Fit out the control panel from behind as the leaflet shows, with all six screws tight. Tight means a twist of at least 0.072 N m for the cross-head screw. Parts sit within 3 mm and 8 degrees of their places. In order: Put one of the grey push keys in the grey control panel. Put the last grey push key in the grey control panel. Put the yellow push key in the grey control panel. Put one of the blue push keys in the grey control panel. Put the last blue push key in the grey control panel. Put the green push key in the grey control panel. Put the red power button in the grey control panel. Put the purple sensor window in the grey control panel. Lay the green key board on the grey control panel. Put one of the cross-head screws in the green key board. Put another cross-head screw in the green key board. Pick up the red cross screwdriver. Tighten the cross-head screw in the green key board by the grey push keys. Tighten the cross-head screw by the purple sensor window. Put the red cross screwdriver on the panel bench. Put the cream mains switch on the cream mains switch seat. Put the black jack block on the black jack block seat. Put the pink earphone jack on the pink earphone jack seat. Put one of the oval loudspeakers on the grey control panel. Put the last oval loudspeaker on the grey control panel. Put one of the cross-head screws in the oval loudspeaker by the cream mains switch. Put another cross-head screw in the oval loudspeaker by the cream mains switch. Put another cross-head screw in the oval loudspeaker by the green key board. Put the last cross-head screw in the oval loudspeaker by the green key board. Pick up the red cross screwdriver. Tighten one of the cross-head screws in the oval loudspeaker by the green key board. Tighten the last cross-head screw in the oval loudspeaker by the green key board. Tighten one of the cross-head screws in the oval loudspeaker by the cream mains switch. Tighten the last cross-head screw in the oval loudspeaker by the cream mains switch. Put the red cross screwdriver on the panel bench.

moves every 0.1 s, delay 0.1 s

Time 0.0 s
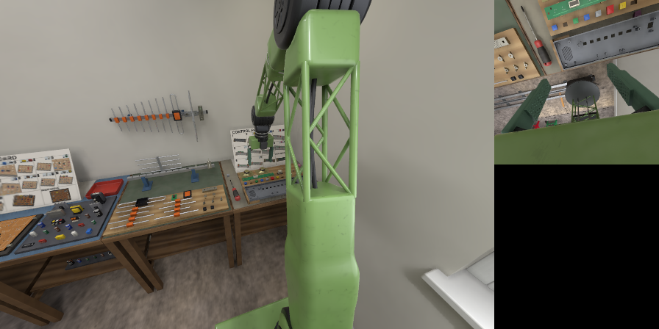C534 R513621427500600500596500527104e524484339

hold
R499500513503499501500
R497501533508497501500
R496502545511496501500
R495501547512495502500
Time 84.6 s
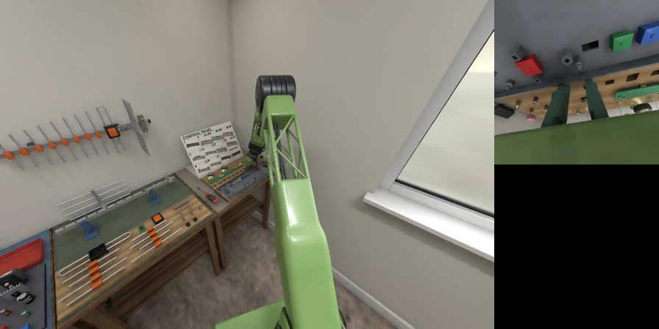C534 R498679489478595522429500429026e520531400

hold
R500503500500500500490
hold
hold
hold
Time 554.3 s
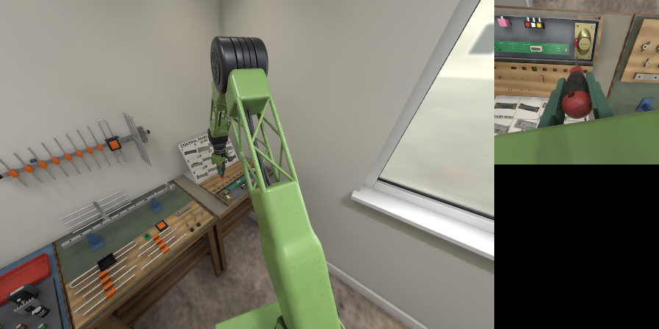C534 R459653445501600500460501408032e490508369

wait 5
R500499500
R500499500500496500500
R500500500500481500500
R500500500500467500500
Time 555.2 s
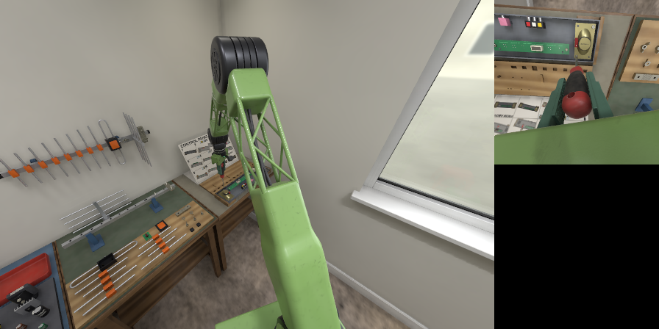C534 R459652445501600500462501407032e490508369

R500500499500462500500
R500499501499461500500
R500500501499461500500
R500500499500461500500
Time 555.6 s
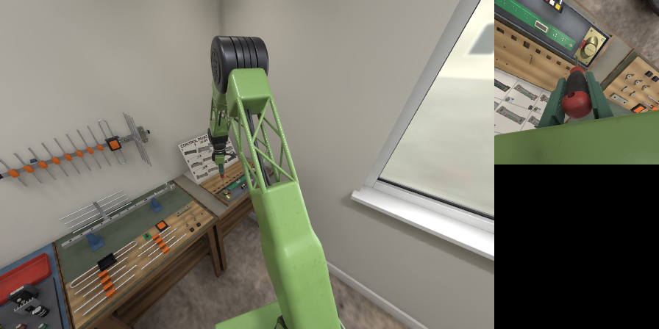C534 R459652445500600500524500403032e490508369

R500500499500461500500
R500500500500461500500
R500500500500461500500
R500499499500460500500
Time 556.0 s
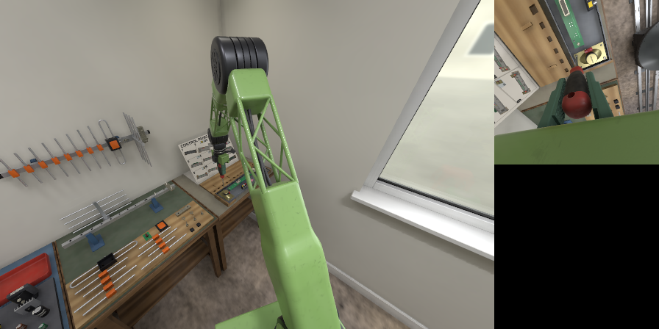C534 R459653445500600500575500434032e490508368

R500500501499460500500
R500500501499461500500
R500500500500461500500
R500499500500461500500
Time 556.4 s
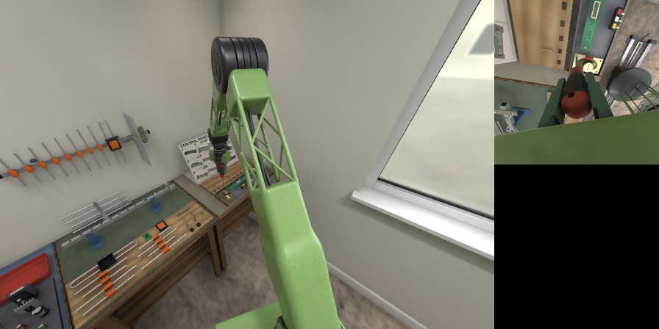C534 R459652445500600500599500489032e490508369

R500500500500461500500
R500500500500460500500
R500500500500460500500
R500500500500461500500
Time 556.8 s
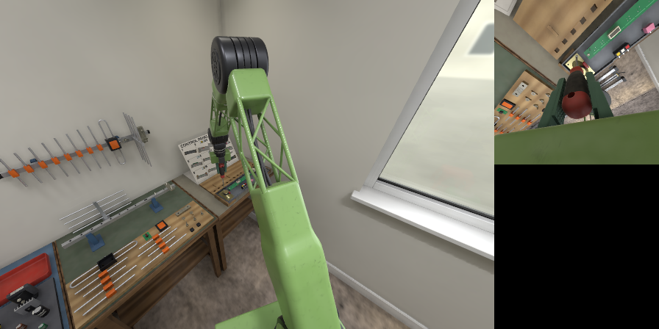C534 R459652445500600500587500549032e490508369

R500500499500461500500
R500499499500461500500
R501500500500465500500
R501500500500479500500
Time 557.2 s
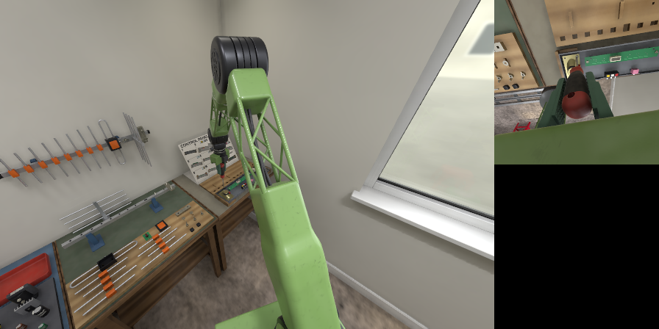C534 R459652445500600500545500589032e490508369

hold
hold
hold
hold
hold
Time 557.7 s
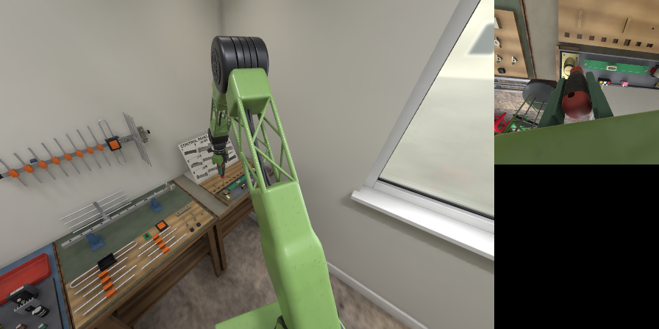C534 R459652445500600500534500594032e490508369

R500500500
R500501500
R500502500
R500503500
hold
R500502500
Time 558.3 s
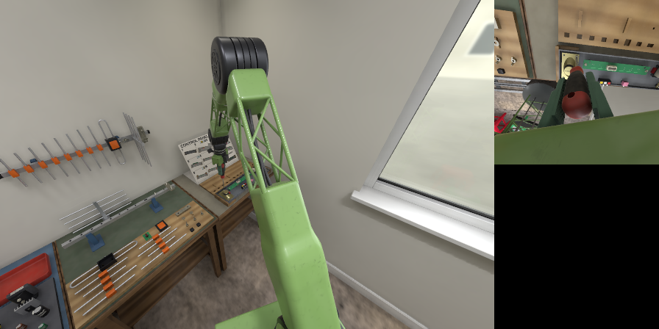C534 R459653445500600500534500594032e490508369

hold
R500502501499499500500
hold
R500502500500500500500
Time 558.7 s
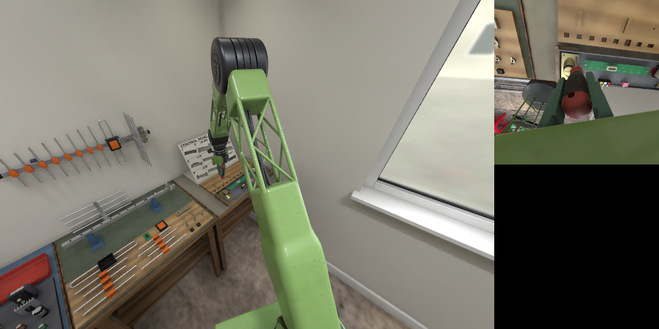C534 R459654445500600500534500594032e490508370

R500502499
hold
R500503500
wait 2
R500504499500503500500
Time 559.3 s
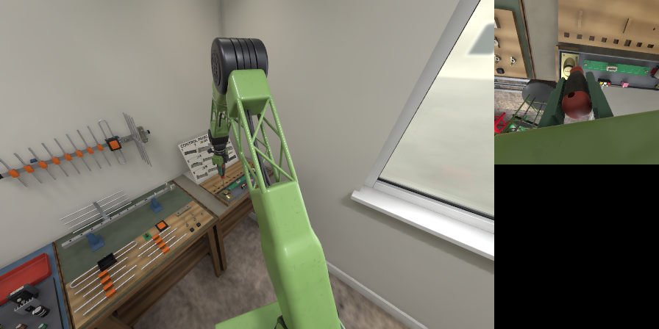C534 R459654445500600500534500594032e490508369

R500504500500512500500
R500504501499521500500
R500504501499526500500
R500503500500527500500
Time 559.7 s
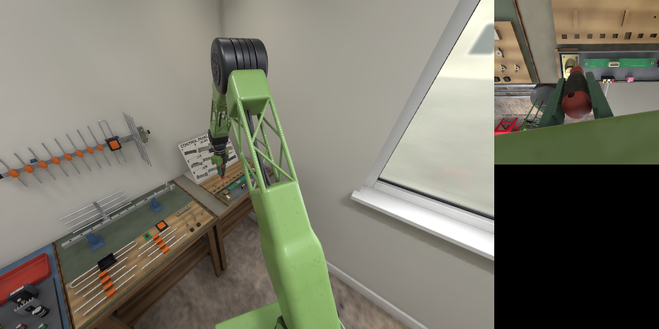C534 R459654445500600499554500584032e490509370

R500504500500526500500
R500504500500526500500
R500504500500526500500
R500503500500526500500
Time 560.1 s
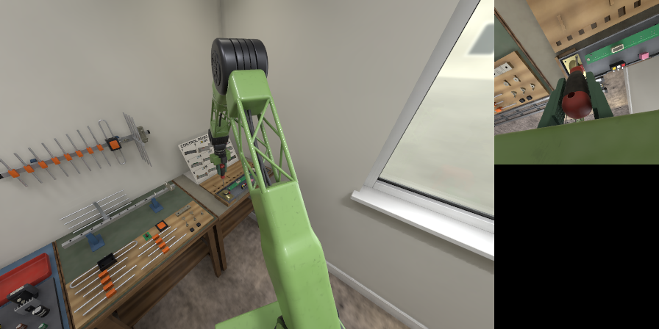C534 R459654445500600500580500560032e490509370

R500504500500526500500
R500504500500527500500
R500504500500527500500
R500503500500526500500
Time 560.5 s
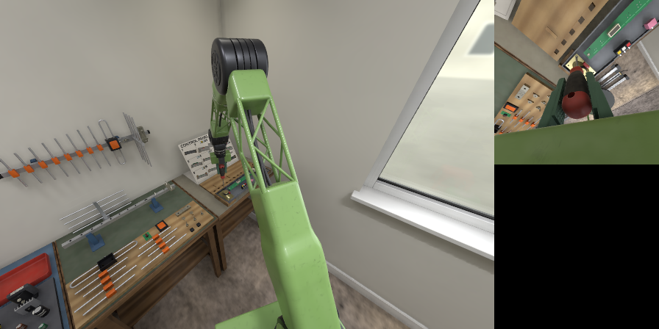C534 R459654445500600500598500519032e490508370

R500504500500526500500
R500504500500526500500
R500504500500526500500
R500504500500527500500
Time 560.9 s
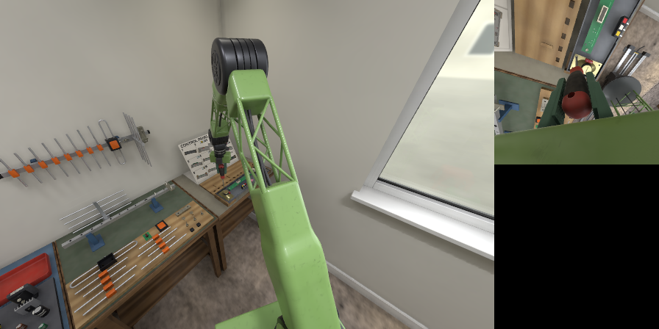C534 R459654445500600500599500485032e490508370

R500503500500527500500
R500504500500526500500
R500504500500526500500
R500504500500526500500
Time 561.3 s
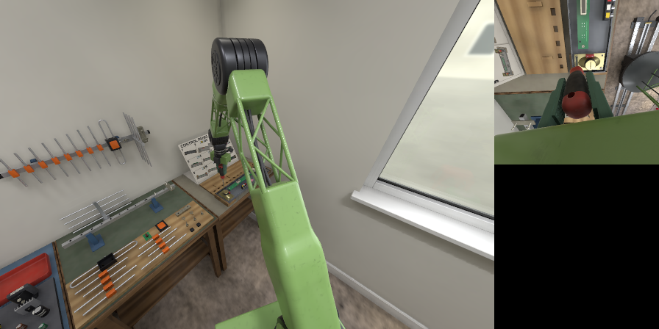C534 R459654445500600500582500443032e490508370

R500504500500526500500
R500504500500527500500
R500503500500527500500
R500504500500526500500
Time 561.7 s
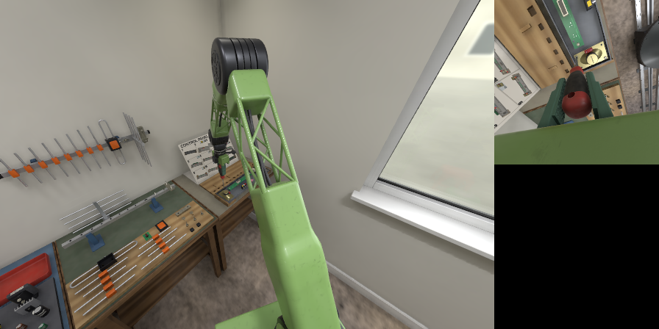C534 R459654445500600500553500415032e490508370

R500504500500526500500
R500504500500526500500
R500504500500526500500
R500504500500526500500
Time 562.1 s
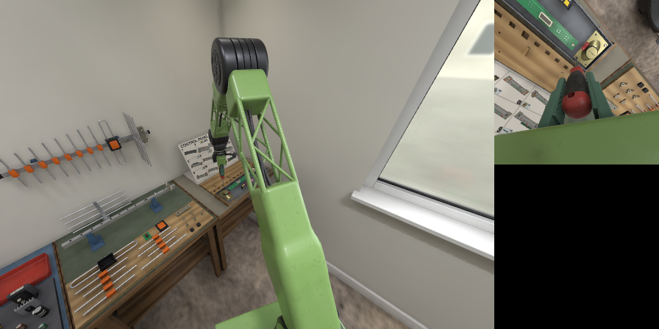C534 R459654445500600500517501401032e490508370

R500504500500527500500
R500504500500527500500
R500503500500526500500
R500503500500523500500
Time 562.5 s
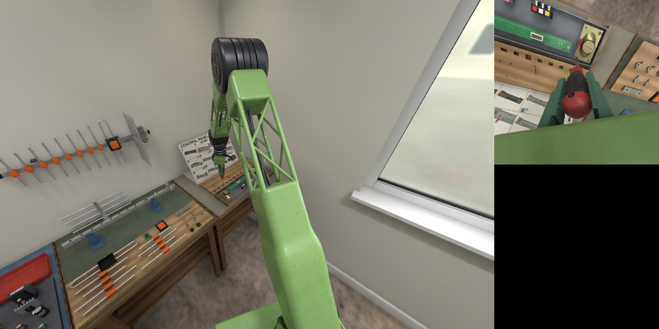C534 R459654445500600501476501403032e490508369

R500500500
R499499500500501499500
R500499500500497500500
R500499500500496500500
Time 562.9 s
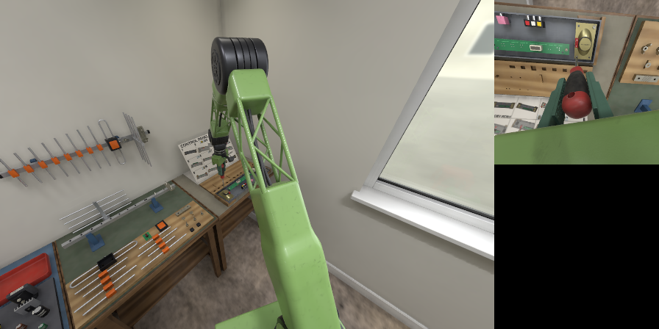C534 R459653445501600501463501407032e490508369

R500498500
R500498500
R500497500
hold
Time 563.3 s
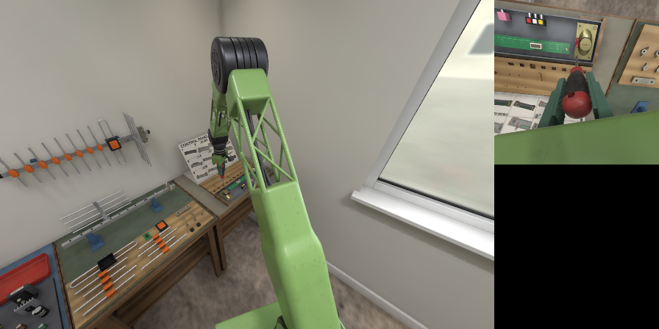C534 R459653445500600501466501406032e490508369

hold
R500499500
hold
hold
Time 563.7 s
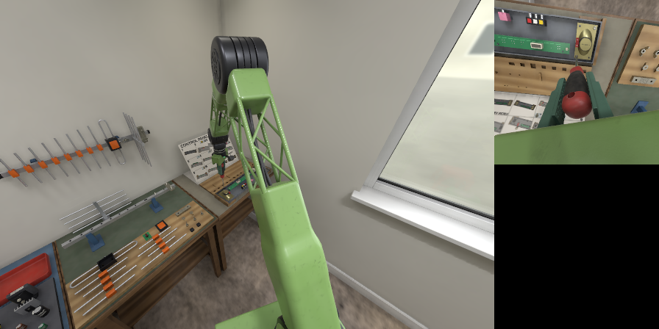C534 R459652445500600501466501406032e490508369

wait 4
R500500500500496500500
R500500500500481500500
R500500500500467500500
R500499501499462500500
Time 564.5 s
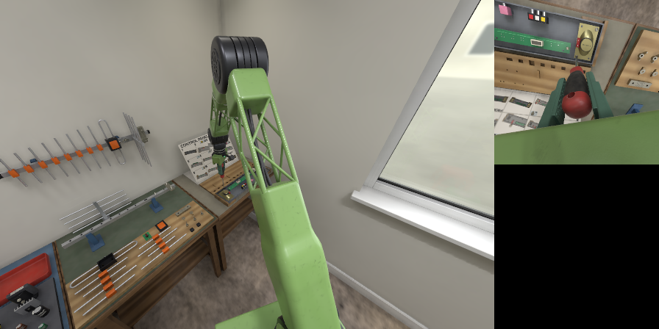C534 R459652445500600501486501401032e490508369

R500499501499461500500
R500500500500461500500
R500500500500461500500
R500500499500461500500
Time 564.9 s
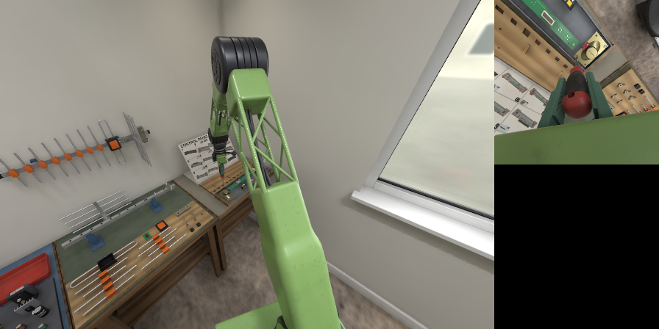C534 R459652445500600500544500410032e490508369

R500500499500461500500
R500499500500460500500
R500500500500460500500
R500500499500461500500
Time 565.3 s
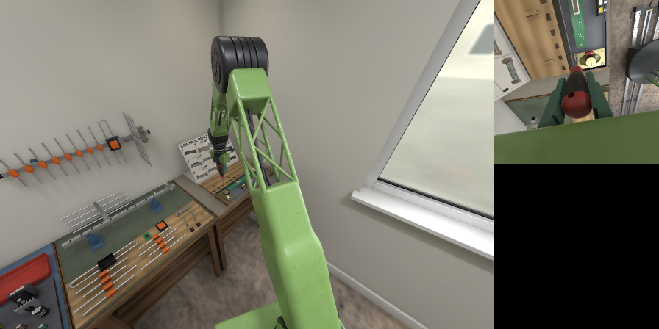C534 R459652445500600500584500446032e490508369

R500499501499461500500
R501500501499461500500
R500501500500461500500
R499499500500461500500
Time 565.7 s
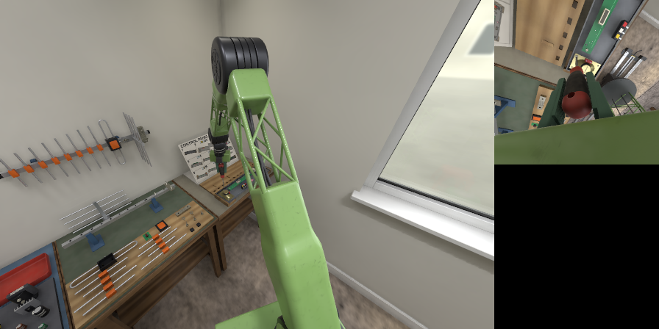C534 R459652445500600499600500503032e490508369

R500500500500460500500
R500500500500460500500
R500499500500461500500
R500500500500461500500
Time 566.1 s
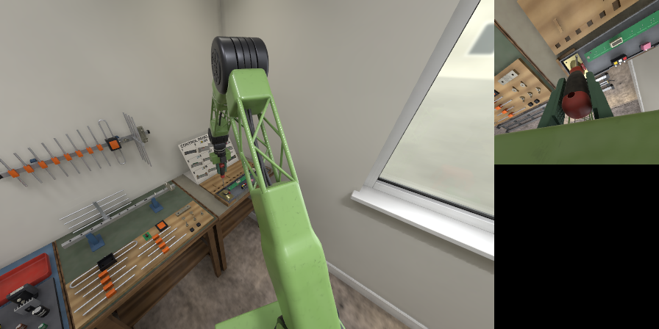C534 R459652445500600500575500566032e490508369

R501500500500461500500
R500500499500464500500
R500500500500479500500
R500500500
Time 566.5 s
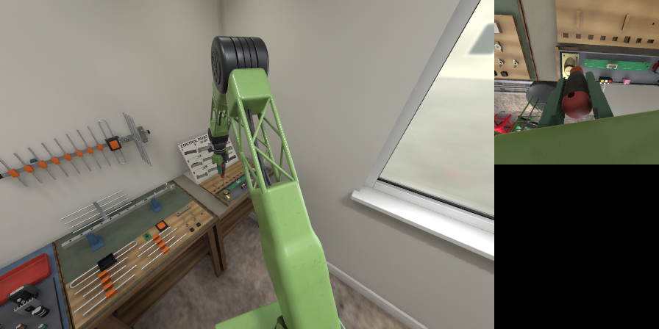C534 R459652445500600500529500596032e490508369

hold
R500499500500500500500
hold
R500500500
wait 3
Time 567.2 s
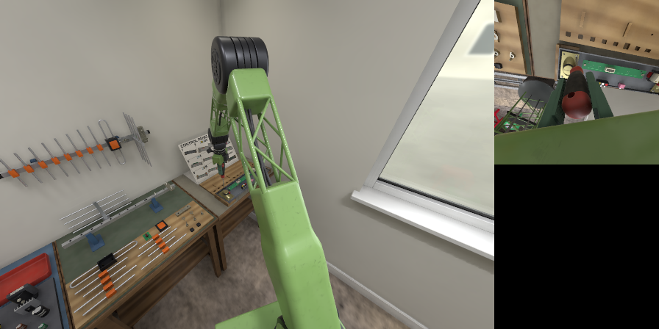C534 R459652445500600500528500596032e490508369

R500501500
hold
R500502500
R500502500
R500502500
